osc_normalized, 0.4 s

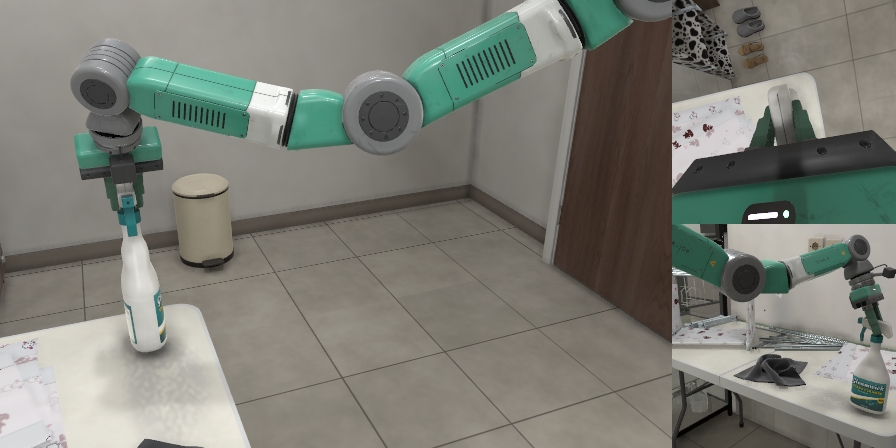R 233 -650 993, -30 -30 -91, -72 70 1, 24. Base. Camera 907 6 1351, -83 -38 -41, -41 91 0

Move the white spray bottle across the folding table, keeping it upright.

[0.003, 0.001, -0.022, 0.000, 0.000, 0.000, 1.00, 0.000, 0.000, 0.000]
